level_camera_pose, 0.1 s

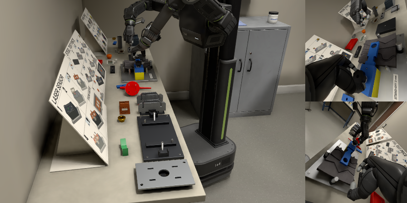R -132 508 1722, 0 100 1, -8 1 -100, 20, tips 13 17 90, 14 62 92, 5 37 62, -8 34 56, -18 33 50. L -78 536 1496, 0 100 1, 84 0 -54, 24, tips 14 -14 104, 12 -64 105, 5 -38 59, -8 -33 54, -18 -33 48. Base. Camera 644, 0 47 88, 100 0 0
R467627680500600501492501400020t500500500i500500500m500500500r500500500l500500500 L480634624500600501584500446024t500500500i500500500m500500500r500500500l500500500 B500500500

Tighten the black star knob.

R467627680500600501492500400020 L480634624500600501584500446007t498488498i502512498
